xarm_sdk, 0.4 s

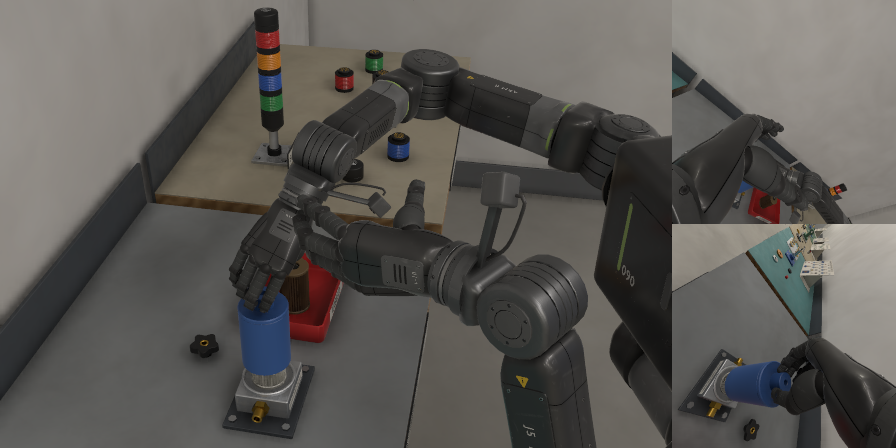R 562 -156 1051, 31 -16 -94, 48 88 0, 23, tips 16 29 124, 21 66 125, 4 68 125, -12 62 121, -28 64 109. L 469 64 1342, 1 -100 -6, -100 -1 8, 96, tips 15 12 123, 21 -106 124, 4 -106 125, -13 -107 122, -28 -104 102. Camera 600 728 1775, -13 -81 -57, -99 16 -1
right.set_servo_cartesian([561.6, -155.8, 1051.2, 179.7, 20.3, 151.5])
right.set_gripper_position(207)
right.move_thumb(15.5, 28.6, 124.3)
right.move_index(21.1, 66.0, 125.1)
right.move_middle(3.8, 68.0, 125.2)
right.move_ring(-12.3, 62.3, 121.1)
right.move_little(-27.9, 64.4, 109.3)
left.set_servo_cartesian([469.0, 64.3, 1342.1, 125.4, -84.2, -34.8])
left.set_gripper_position(850)
left.move_thumb(15.0, 12.0, 123.1)
left.move_index(21.1, -105.6, 124.2)
left.move_middle(4.0, -106.2, 125.3)
left.move_ring(-12.6, -106.9, 121.5)
left.move_little(-28.1, -104.4, 102.2)

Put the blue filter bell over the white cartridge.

right.set_servo_cartesian([561.5, -155.3, 1041.9, 179.7, 20.3, 151.5])
right.set_gripper_position(76)
right.move_thumb(16.5, 46.9, 118.9)
right.move_index(20.3, 55.4, 122.0)
right.move_middle(4.3, 59.4, 122.2)
left.set_servo_cartesian([468.9, 64.5, 1342.1, 125.6, -84.2, -35.0])
